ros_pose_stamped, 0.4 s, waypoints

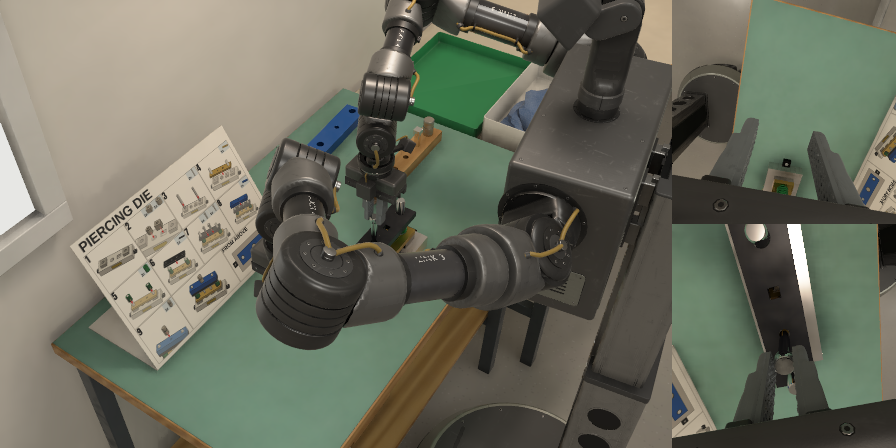R 409 10 1035, 0 0 -100, -99 13 0, 17. L 389 370 1156, 0 0 -100, 99 -13 0, 45. Base. Camera -41 1043 2119, 33 -63 -70, -89 -45 -2
right_pose: {position: {x: 0.4085, y: 0.0100, z: 1.0353}, orientation: {x: 0.659, y: -0.752, z: 0.000, w: 0.000}}
right_gripper: {position: 0.0168}
left_pose: {position: {x: 0.3893, y: 0.3699, z: 1.1564}, orientation: {x: 0.752, y: 0.659, z: 0.001, w: 0.001}}
left_gripper: {position: 0.0455}
base: {forward: 0.0000, left: 0.0000, turn_left: 0.000}

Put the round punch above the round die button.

right_pose: {position: {x: 0.4078, y: 0.0112, z: 0.9971}, orientation: {x: 0.659, y: -0.752, z: 0.000, w: 0.000}}
right_gripper: {position: 0.0082}
left_pose: {position: {x: 0.3894, y: 0.3701, z: 1.1563}, orientation: {x: 0.752, y: 0.659, z: 0.001, w: 0.001}}
